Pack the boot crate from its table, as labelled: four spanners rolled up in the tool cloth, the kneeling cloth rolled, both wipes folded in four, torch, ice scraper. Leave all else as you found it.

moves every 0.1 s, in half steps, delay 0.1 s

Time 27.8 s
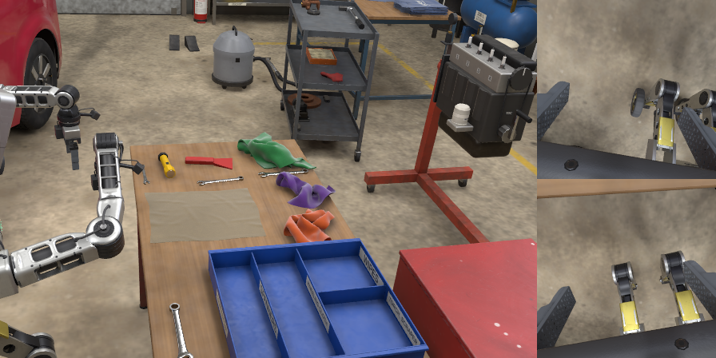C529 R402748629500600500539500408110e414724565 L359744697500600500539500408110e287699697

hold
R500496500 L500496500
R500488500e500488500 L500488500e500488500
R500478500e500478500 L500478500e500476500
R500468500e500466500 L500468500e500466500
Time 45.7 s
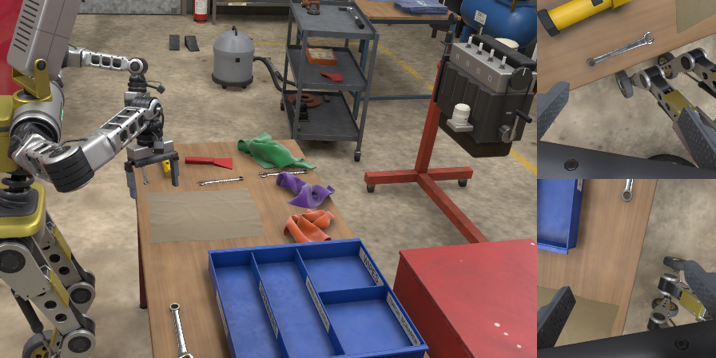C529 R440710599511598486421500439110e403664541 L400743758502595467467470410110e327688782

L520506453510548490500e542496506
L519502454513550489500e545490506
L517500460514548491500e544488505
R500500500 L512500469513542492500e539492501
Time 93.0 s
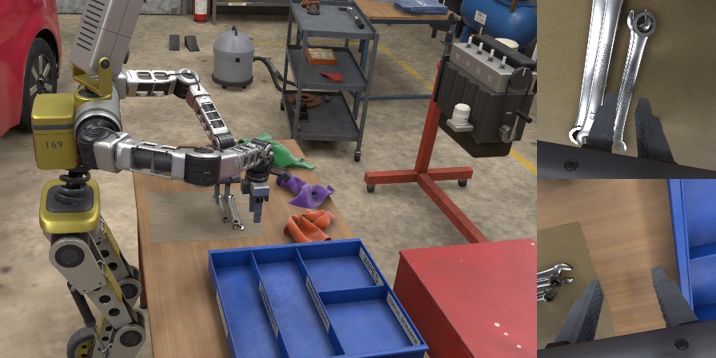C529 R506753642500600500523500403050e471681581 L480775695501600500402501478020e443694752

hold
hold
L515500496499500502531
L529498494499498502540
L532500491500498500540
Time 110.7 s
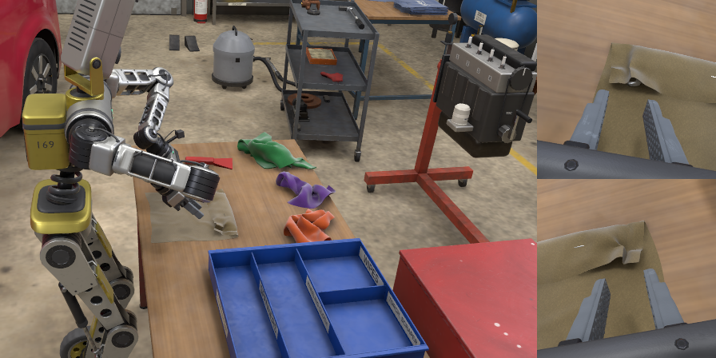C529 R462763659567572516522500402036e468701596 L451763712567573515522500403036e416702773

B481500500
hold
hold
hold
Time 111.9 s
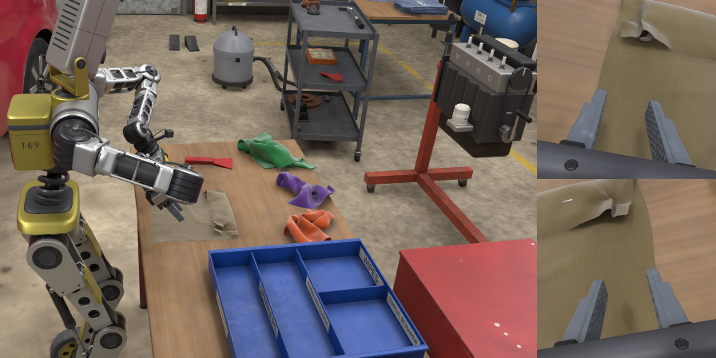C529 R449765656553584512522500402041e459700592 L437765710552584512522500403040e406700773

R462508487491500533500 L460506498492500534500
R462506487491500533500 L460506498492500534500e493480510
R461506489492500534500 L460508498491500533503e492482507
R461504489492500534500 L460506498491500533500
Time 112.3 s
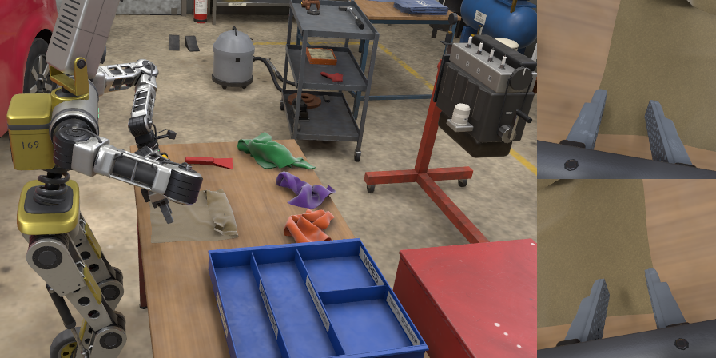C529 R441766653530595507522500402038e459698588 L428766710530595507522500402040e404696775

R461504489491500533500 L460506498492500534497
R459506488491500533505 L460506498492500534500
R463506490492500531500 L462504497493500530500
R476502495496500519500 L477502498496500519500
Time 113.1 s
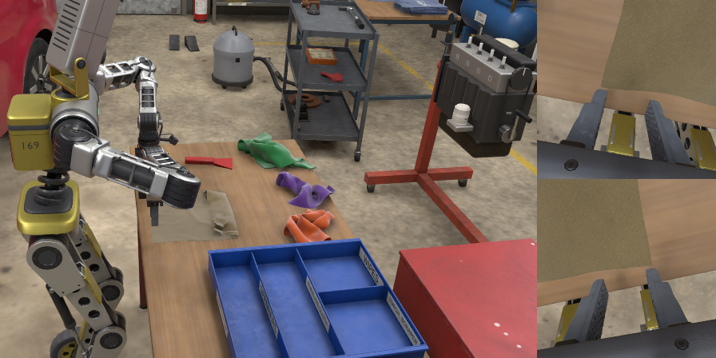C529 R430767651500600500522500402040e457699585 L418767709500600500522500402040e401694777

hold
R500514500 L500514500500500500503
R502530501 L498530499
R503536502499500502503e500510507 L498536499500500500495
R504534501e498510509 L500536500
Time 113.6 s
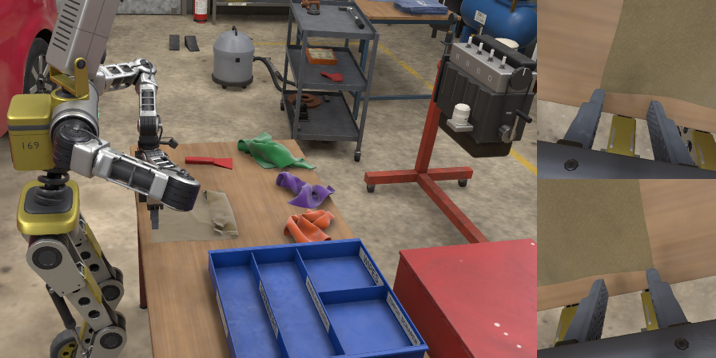C529 R431771651500600500522500402040e457701585 L418771709500600501522501402040e402696776

R504534501500500500496 L500536500
R503534500 L498534499
R502534501 L498532499
R500532500 L500532500
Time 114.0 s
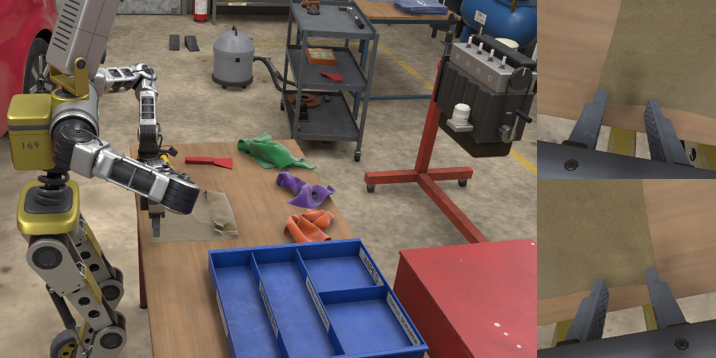C529 R431778651500600500522500402038e457704586 L418779709500600501522501402038e402700775

R500520500 L500520500
hold
hold
hold
L500502500
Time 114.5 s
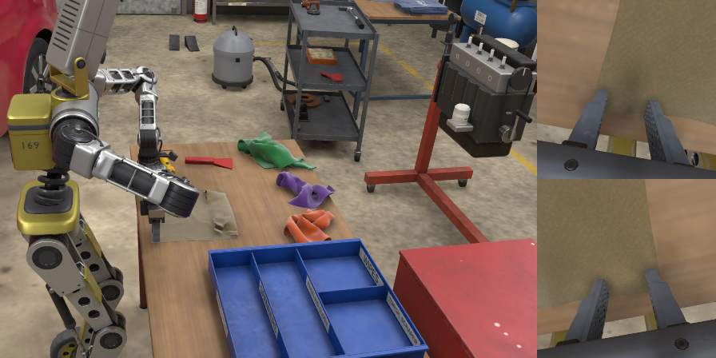C529 R431782651500600500522500402038e456707587 L417782709500600501522500402038e402703775

R500502500
R500506500 L500504500
R500506500 L500506500
R500508500
hold
R500506500500500500490 L501506498499498502490
R500506503500500500490 L502504497499498502490
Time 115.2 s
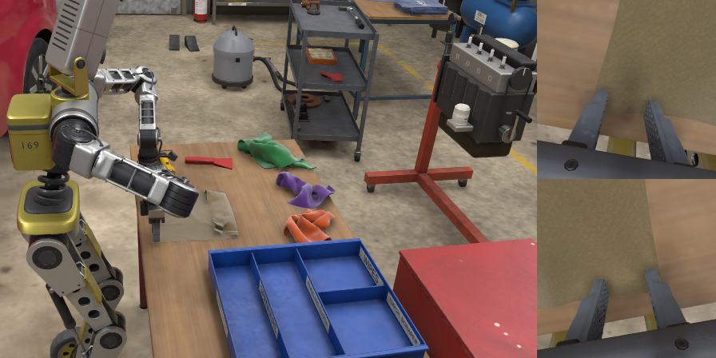C529 R431782651500600500522500402038e456707586 L417782709500600500522500402036e402703775

R499504504500500500495 L501504496500500500495
R500504507 L502504494
R498506509500500500493 L502506491500500500493
R498504509 L502504491
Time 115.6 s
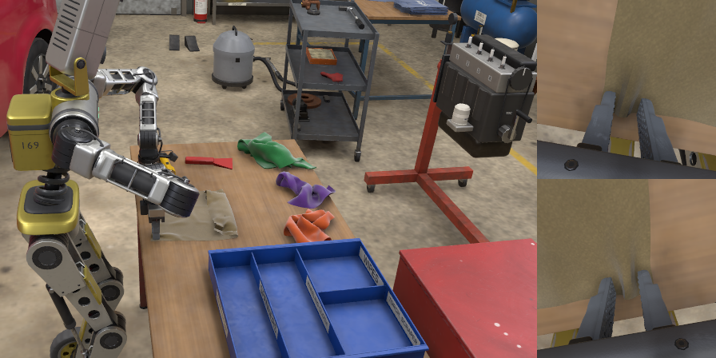C529 R431782652500600500522500403017e456707587 L418782708500600500523500403017e403703774

R497504508500500500493 L502504494500500500494
R497506508 L502506494
R497506508500500500497 L503506492500500500496
R498504509 L502504491
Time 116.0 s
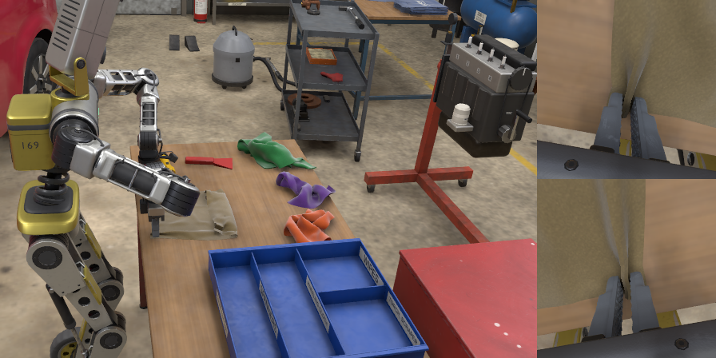C529 R431782654500600500522500403007e457708589 L418782706500600500523500403007e404704773

R498504509 L502506491
R498506506 L502506494
R499506504 L501504496
hold
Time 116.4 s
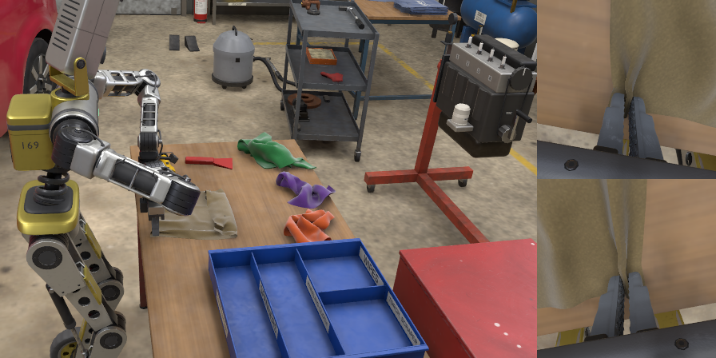C529 R430782655501600500522500403007e457708591 L418782705500600501523500403007e406704772

R499504502 L501506498
hold
R500506500
L501504498
hold
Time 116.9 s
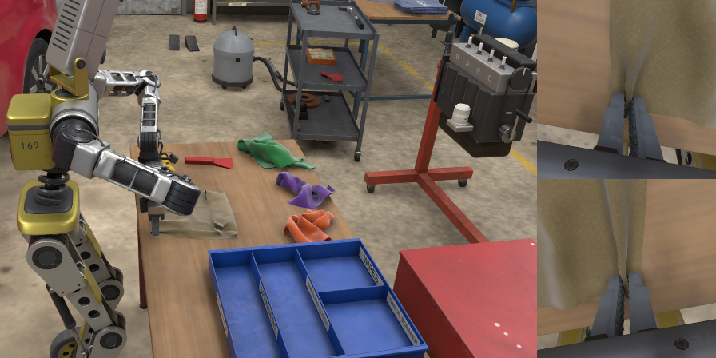C529 R430782655500600500522500403007e457708591 L419782705500600500523500403007e406704772

hold
L500504500
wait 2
R498494499 L502494501499500502500
R500480497 L503480502
R504462498 L506462502
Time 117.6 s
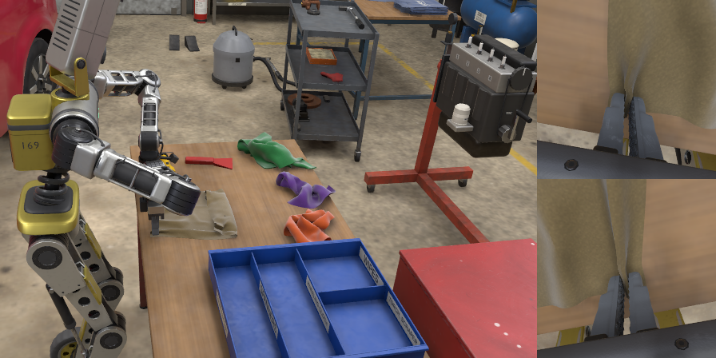C529 R430781655500600500522500403007e457708591 L419781705500600500523500403007e406704772

R510450500 L510448503
R518440503 L518440506
R524432508 L524434508
R533422509 L533422509
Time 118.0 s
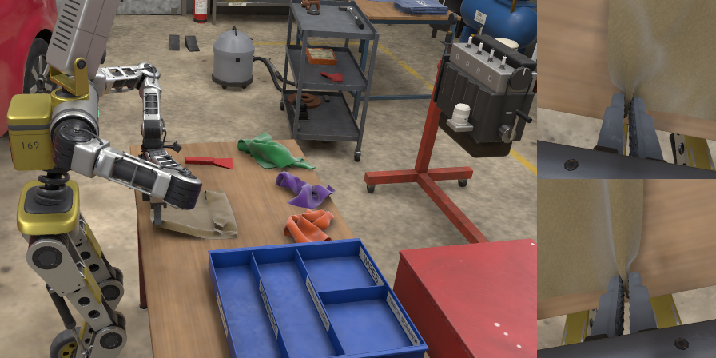C529 R433770655500600500522500403007e458702589 L422770706500600500523500403007e405699773

R545414510e506442495 L542412511e504442505
R558412513e505438496 L555412513
R567414517 L565418516
R575424520 L573428519
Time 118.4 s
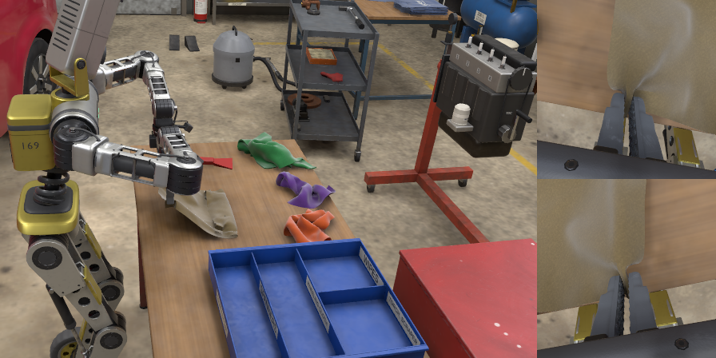C529 R443752658500600500522500403007e459691588 L432752708500600500523500403007e406688775

R579434521 L579436521
R579448521 L582446520
R579456521 L582456520
R577464520 L582464520
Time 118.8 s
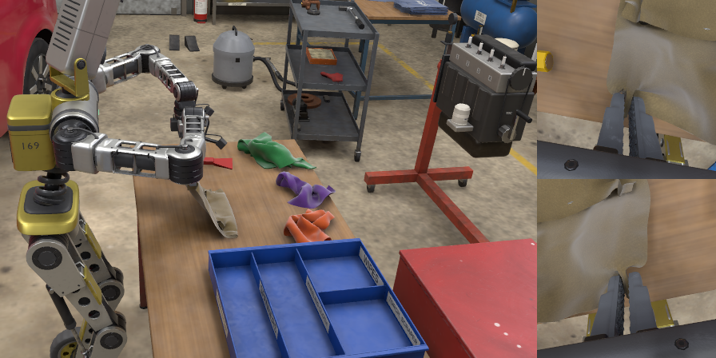C529 R460738662500600500522500403007e460684589 L448738712499600500523500403007e408681773

R574470517 L580472519e529486474
R567482514 L570480516e525486476
R558490513 L558488513
R546494512 L546494512
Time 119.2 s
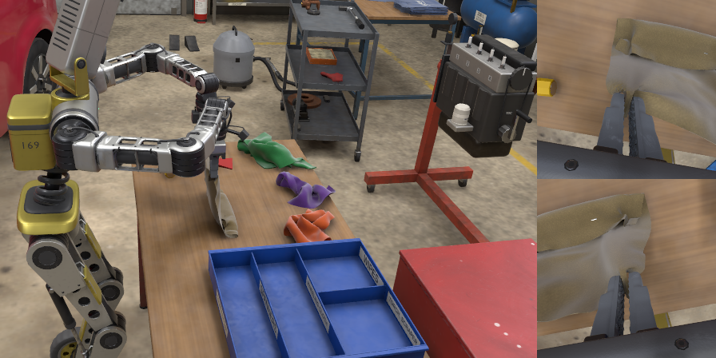C529 R475733665500600500522500403007e461681594 L464733715499600500523500403007e414678767

R537494510 L537496507
R522496507 L521498505
R508498503500500500500
R500500500
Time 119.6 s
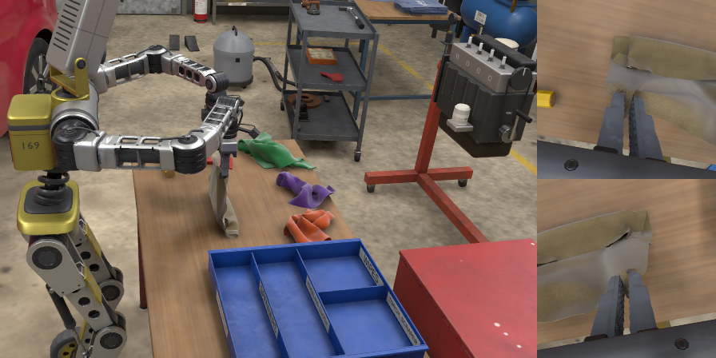C529 R482732667500600500522500403007e461681598 L471732717499600500523500403007e417678764

L500500500
hold
hold
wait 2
R518494503 L516496505
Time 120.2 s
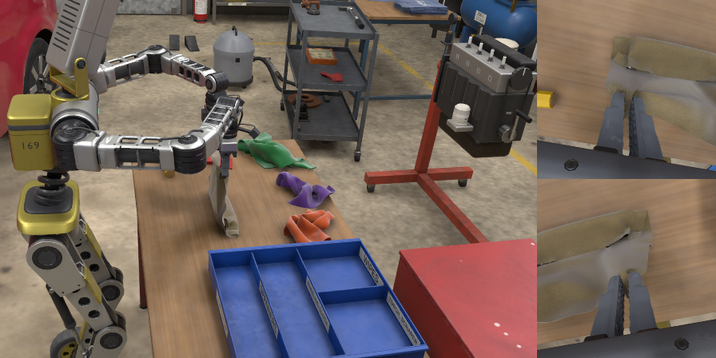C529 R482732667500600500522500403007e461681598 L471732717500600500523500403007e417678764

R537492507501500498500 L533494509
R554498515e502494531 L552502513
R564510517e502498544 L563510516501500498500
R571520518501500496500 L570520519504500495500
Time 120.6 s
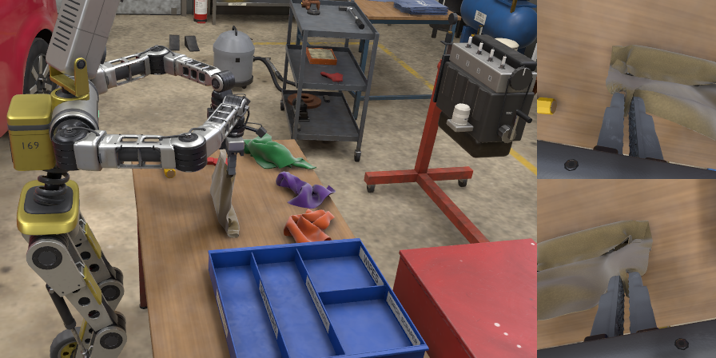C529 R488731668500600500522500403007e461680601 L477732718499600500523500403007e419679761

R573530519502500491500 L571528518503500492500
R573538519504500488500 L570536516504500488500
R570544516503500485500 L567544517503500485500
R564550515503500482500 L564552515503500482500e515522476
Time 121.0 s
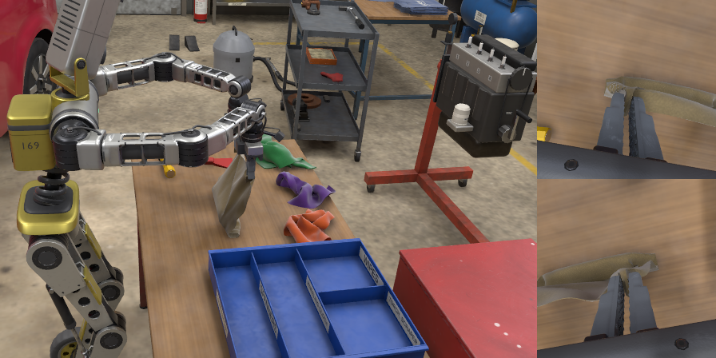C529 R504737672505600501522500403007e461683611 L492737722504600502523501403007e425682753

R561556515504500481500 L561556512504500481500e514522478
R555560513505500479500 L553560512505500479500
R550566509505500479500 L546564512505502479500
R541568508504500481500 L540566510504500481500
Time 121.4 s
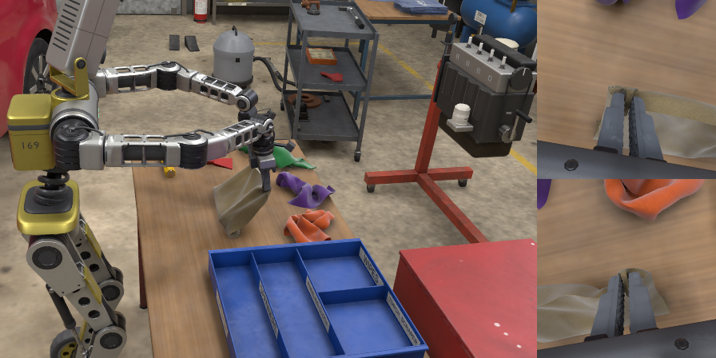C529 R517748675517598504522500402007e461689618 L505749725517599504523500403007e428687748

R534568508504500481500 L536568509504500481500
R527568507504500481500e492532504 L527566507504500481500
R521568508506500482500e494530505 L519562504504500481500
R514560508506500482500 L513556502505500484500
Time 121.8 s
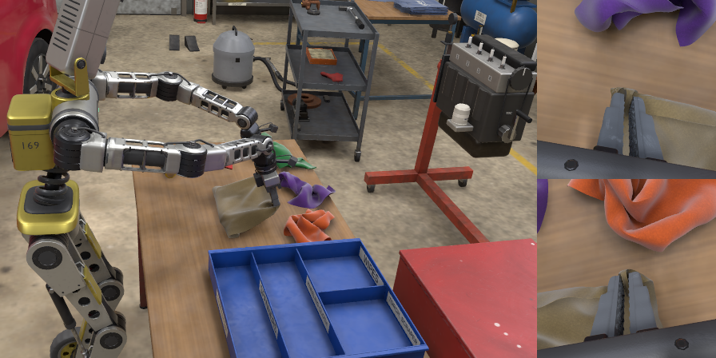C529 R524763676530595506522499402007e459697620 L512763726530595507523500403007e429696746

R508554503503500485500 L510552503503500485500
R504546501503500490500 L504544501503500490500
R503538500502500494500 L500536500503500492500
R503522500 L500520500501500496500
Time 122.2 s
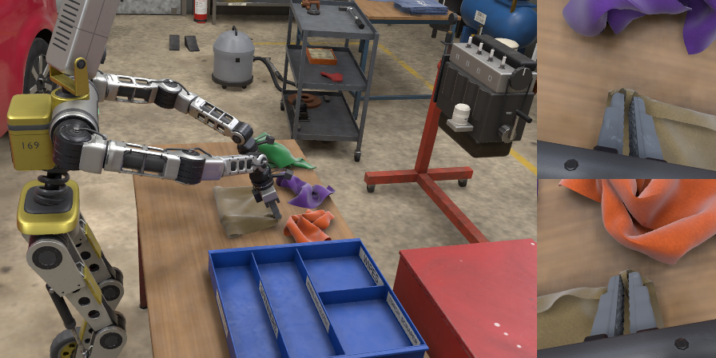C529 R526775677540591509522500402007e458703621 L514774727539591510523500403007e428702745

R502506501501500498500
R499500502
L500500500
hold
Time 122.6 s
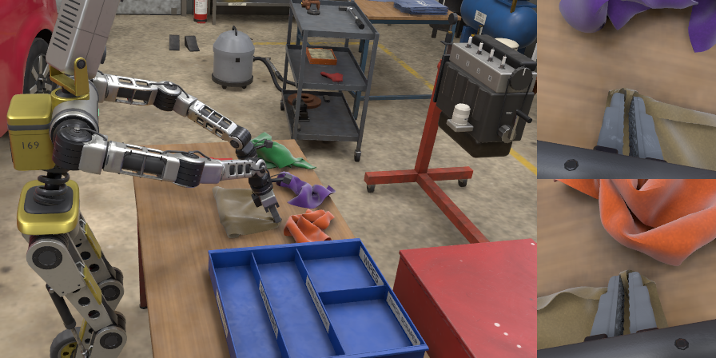C529 R527777677541590510522500402007e457705621 L514777727541591510523500403007e428703745

hold
R501500498500500500513 L500500500500500500513
R501504498 L503506500
R504508498500500500511 L504510501500500500523
R504510501 L507512500
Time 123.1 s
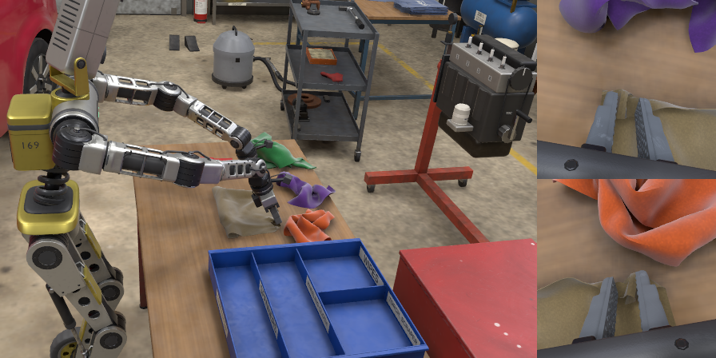C529 R527778677542590510522500402020e457705621 L514777727541591510523500403020e428704745

R508508503 L509508502
R512504504 L515506503
R516500502 L521502508
R516496505 L521498508
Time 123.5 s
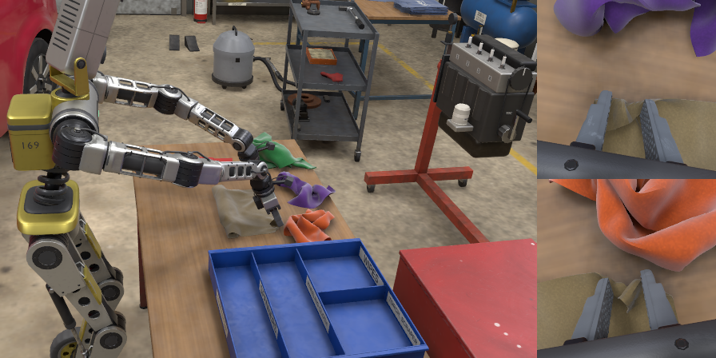C529 R528779677541591510522500402030e456707624 L517779727541591510523500403030e429705741

R514488505500500500504 L520492507500500500504
R506472502499500502500 L513478502499500502500
R500454497498500503506 L506462499499500504506
R491440496498500506500 L490444497498500506500e500460527
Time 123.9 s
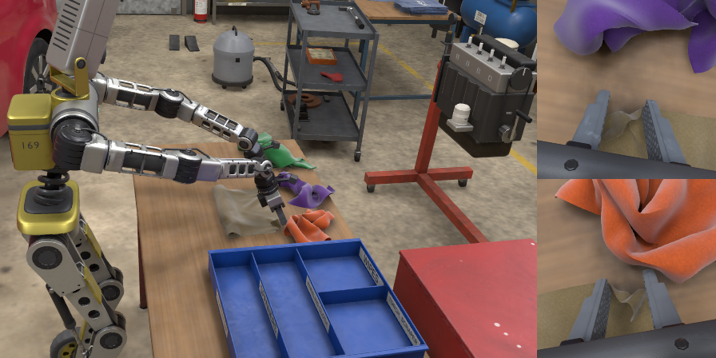C529 R531776678541591509522500402034e455706628 L520777728540591509523500403034e431706736

R485438494498500509500 L480438497498500506500
R488460496 L483458500499500504500
hold
hold
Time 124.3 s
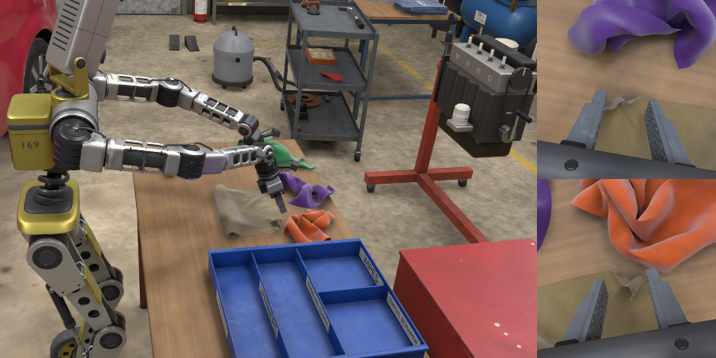C529 R529765677537592509522500403040e458699622 L518766728537592509522500403040e430698742

L500500500
hold
R500500500
R495496496499492502506 L493498500500508503506
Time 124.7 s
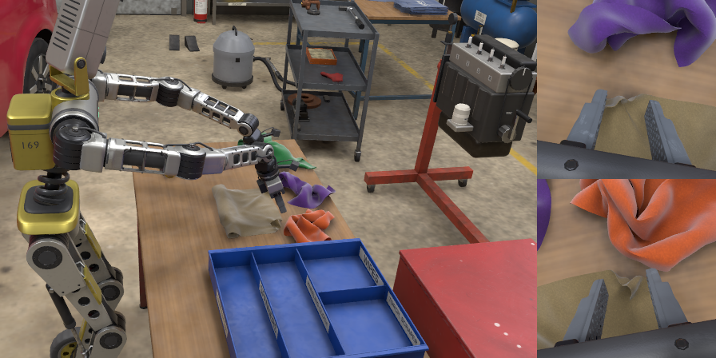C529 R529765677537593508522500402040e458699622 L518766728537593508522500403040e430698742

R483492490498480503500 L481492496500520503500
R475488484498470503506 L471488496501528506506
R471488481496468505500e511484448 L468486496501532506500
R471488481496468505507 L468486496501532506507
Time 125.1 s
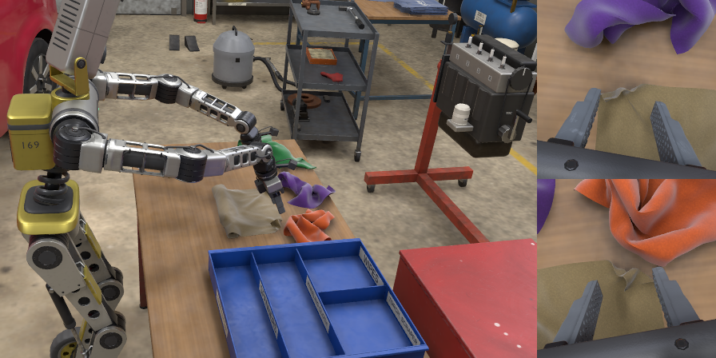C529 R526764675534593512534499406052e460698616 L514765727535593505510501401052e428697747

R470490483496468505500 L468488496500532507500
R472490484496468505506 L468488496500532507506
R473490483495468506500 L468486496501534506500
R471490481495468506506 L467486498501532506506
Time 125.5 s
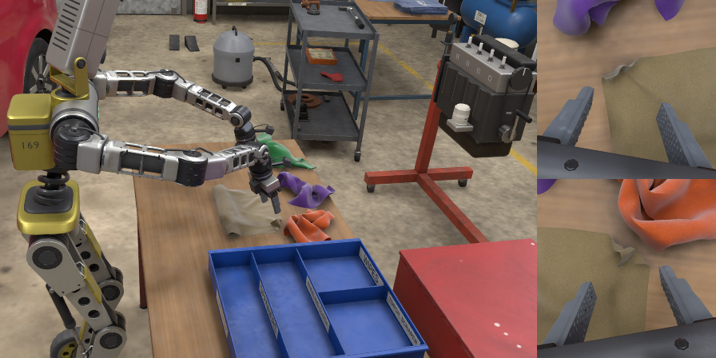C529 R519761671528595517556498417065e461696606 L507762727531595497486501401065e424695754

R470490480496466505500 L466488500502532507500e486486522
R470490480498468506506 L467488498501532508506
R473488483498468506500 L467488498500532507500
R473490485496468505505 L466490495501532506505
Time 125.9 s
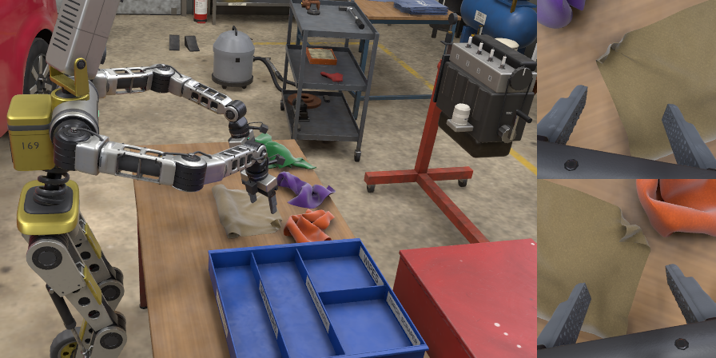C529 R513759667519596520574499433077e461695599 L500759726526596491463502407077e421693759

R473494490495468504500e499488484 L467494491501532506500
R471496499495468504503 L472496484502532504503
R469500505496468502500 L475500479502532504500
R466502510496468502503 L475502477505532504503
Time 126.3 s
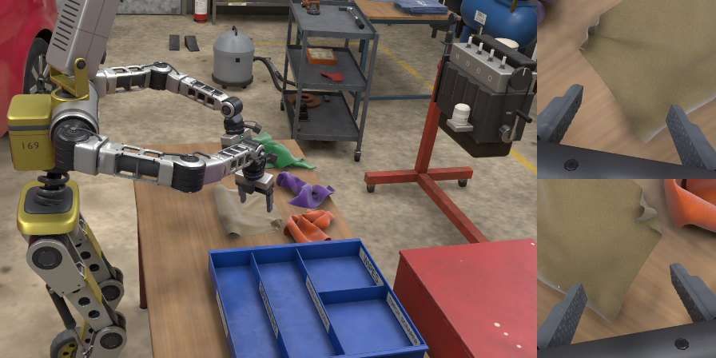C529 R507757665512597521588499452085e461693595 L493758725520597487442501419085e418692763

R466504510494468501500 L473504475505532504500
R467504511494468501503 L473504475503532502503
R467504511496468502500 L476504475502532504500
R466502512496468502503 L476502475502532504503e506494495
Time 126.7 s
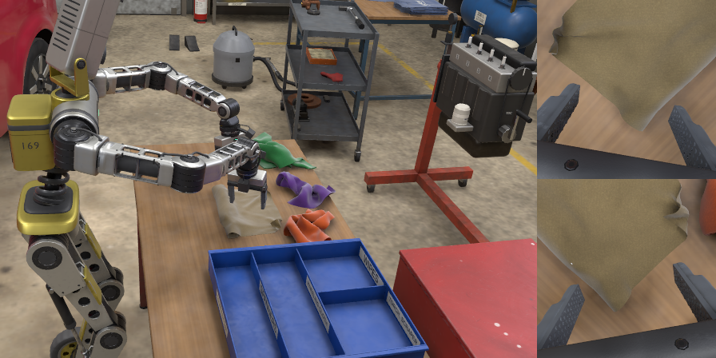C529 R500758667506598519597499475091e461694596 L488758720514598486424502435091e418693763

R467502511496466499500 L476502472503532502500
R467504511496466499503 L476504475503534502503
R467504511496468502500 L475504477505534504500
R467504511496468502503 L475504477505532504503
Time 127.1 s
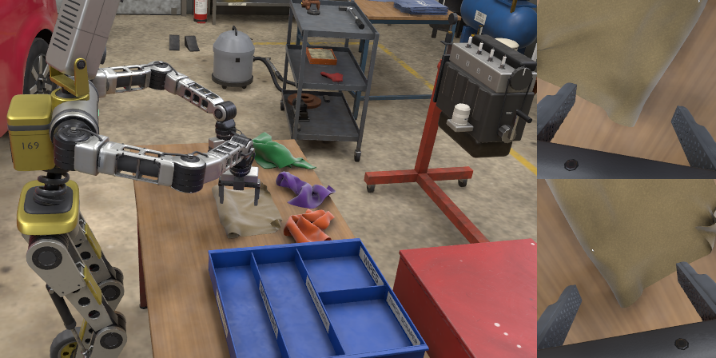C529 R493759670501599517600499499097e461694597 L483759714509599485411501455097e419692762

R466504510494468501500 L475504477503532502500
R475502507497476500500e501494508 L480504483502524501500
R488500503499488502500 L492502491502512501500
hold
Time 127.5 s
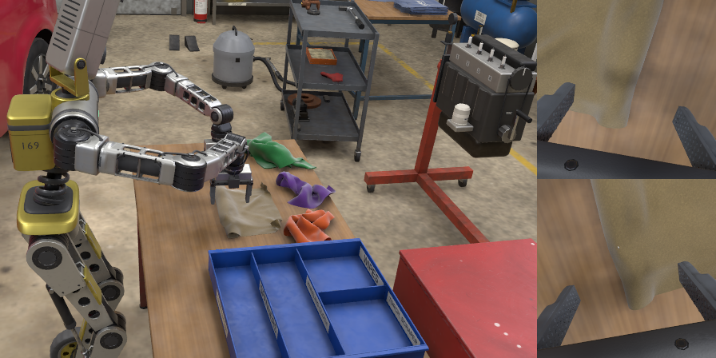C529 R487760672497599514598500521100e461694599 L478759710504599486403500476100e420692761

R500502500
L499500502
hold
hold
